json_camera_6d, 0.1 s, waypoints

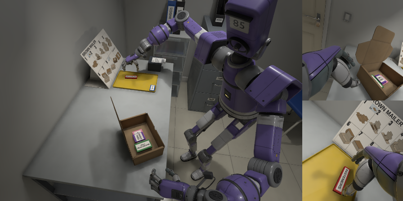R -153 -235 1244, -6 70 71, -100 -3 -6, 85, tips 15 -3 124, 24 97 125, 7 96 125, -10 40 66. L 41 287 654, -29 -14 95, 96 -3 29, 40, tips 15 -19 125, 22 -75 125, 4 -74 125, -13 -75 122. Base. Camera 805, 4 -70 -71
{"right": {"position": [-0.153, -0.235, 1.244], "rotation": [0.016, 0.710, -0.704, -0.998, -0.032, -0.055], "gripper": 0.085, "thumb": [0.015, -0.003, 0.124], "index": [0.024, 0.097, 0.125], "middle": [0.007, 0.096, 0.125], "ring": [-0.010, 0.040, 0.066]}, "left": {"position": [0.041, 0.287, 0.654], "rotation": [0.008, -0.990, -0.140, 0.958, -0.032, 0.286], "gripper": 0.040, "thumb": [0.015, -0.019, 0.125], "index": [0.022, -0.075, 0.125], "middle": [0.004, -0.074, 0.125], "ring": [-0.013, -0.075, 0.122]}, "base": [0.000, 0.000, 0.000]}

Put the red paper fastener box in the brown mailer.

{"right": {"position": [-0.154, -0.222, 1.259], "rotation": [0.018, 0.709, -0.705, -0.998, -0.028, -0.054], "gripper": 0.096, "thumb": [0.015, -0.010, 0.124], "index": [0.024, 0.104, 0.125], "middle": [0.007, 0.104, 0.125], "ring": [-0.010, 0.041, 0.065]}, "left": {"position": [0.041, 0.287, 0.654], "rotation": [0.012, -0.991, -0.136, 0.958, -0.028, 0.286], "gripper": 0.040, "thumb": [0.015, -0.020, 0.124], "index": [0.022, -0.074, 0.125], "middle": [0.004, -0.074, 0.125], "ring": [-0.013, -0.074, 0.122]}, "base": [0.000, 0.000, 0.000]}
